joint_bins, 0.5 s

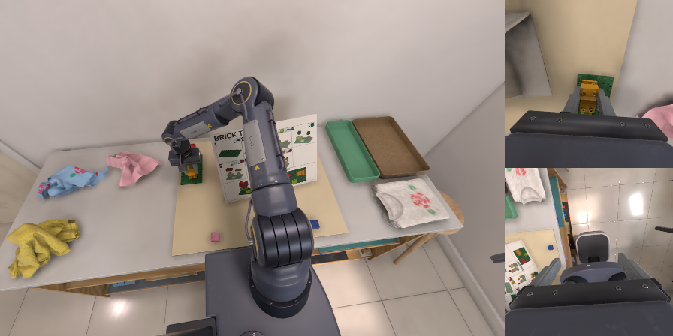R joints -32 28 22 77 -22 93 55, 376 32 485, 0 0 -100, 0 -100 0, 110. L joints 94 52 -51 83 64 57 108, -205 606 90, 0 0 -100, -100 1 0, 31. Torso joints 590. Base. Head 82 55. Camera -19 74 832, 8 57 -82, 99 -14 0

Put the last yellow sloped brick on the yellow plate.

128 128 128 128 128 128 128 255 129 130 130 128 130 126 127 1 128 128 128 128 128 128
